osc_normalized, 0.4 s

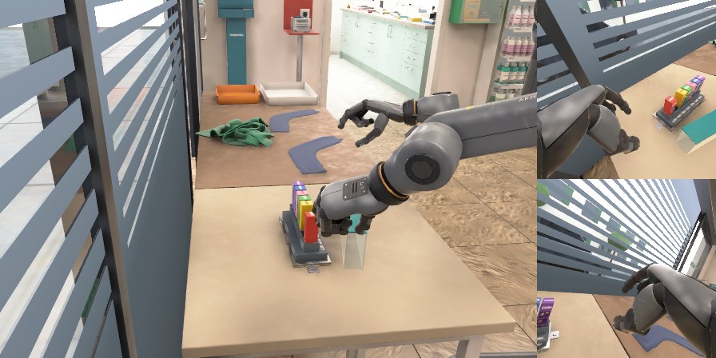R 549 -199 201, 65 -10 -75, 61 -52 60, 28, tips 17 16 123, 26 77 125, 6 44 75, -13 40 67. L 654 224 172, -9 -42 -90, -98 20 1, 28, tips 17 -16 123, 26 -77 125, 6 -44 75, -13 -40 66. Base. Camera 807 884 552, -4 -91 -40, -100 4 1

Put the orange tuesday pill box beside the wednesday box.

[-0.209, -0.225, -0.106, 0.331, 0.054, -0.336, 0.41, 0.000, 0.000, 0.000, 0.000, 0.000, 0.000, 0.000, 0.000, 0.000, 0.000, 0.000, 0.000, 0.000, 0.000, 0.000, 0.000, 0.000, 0.000, 0.42, 0.000, 0.000, 0.000, 0.000, 0.000, 0.000, 0.000, 0.000, 0.000, 0.000, 0.000, 0.000, 0.000, 0.000, 0.000]
